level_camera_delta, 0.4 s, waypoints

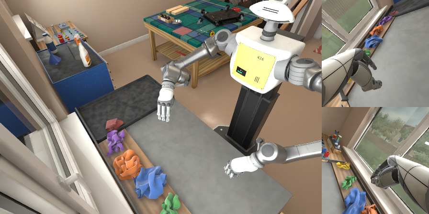R -21 687 586, -11 88 -46, -22 -47 -86, 0, tips 19 52 132, 25 60 135, 6 52 134, -11 55 132. L 293 899 404, 0 100 0, 100 0 2, 23, tips 14 -23 134, 17 -79 136, 7 -47 80, -11 -44 72. Base. Camera 1061, -5 72 70, 100 7 0

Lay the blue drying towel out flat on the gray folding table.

R462601534527510493500t502521490i498486494m500495498r500500500 L500500500500500500501t500500500i500500500m500500500r499500499 B500500500
